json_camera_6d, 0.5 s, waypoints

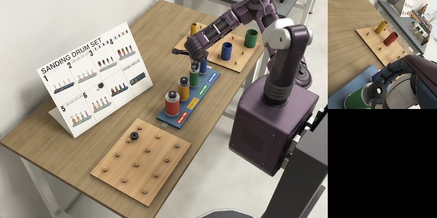R 130 -179 1482, 0 66 75, 29 -71 63, 24, tips 13 20 105, 20 57 105, 5 57 105, -9 36 47, -18 35 43. Base. Camera 1107, 0 -67 -74
{"arm": {"position": [0.130, -0.179, 1.482], "rotation": [-0.956, -0.219, 0.198, 0.295, -0.714, 0.635], "gripper": 0.024, "thumb": [0.013, 0.020, 0.105], "index": [0.020, 0.057, 0.105], "middle": [0.005, 0.057, 0.105], "ring": [-0.009, 0.036, 0.047], "little": [-0.018, 0.035, 0.043]}, "base": [0.000, 0.000, 0.000]}

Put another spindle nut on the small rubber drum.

{"arm": {"position": [0.129, -0.179, 1.483], "rotation": [-0.956, -0.217, 0.199, 0.295, -0.716, 0.633], "gripper": 0.039, "thumb": [0.013, 0.012, 0.104], "index": [0.021, 0.065, 0.106], "middle": [0.005, 0.066, 0.105], "ring": [-0.009, 0.035, 0.048], "little": [-0.018, 0.034, 0.044]}, "base": [0.000, 0.000, 0.000]}
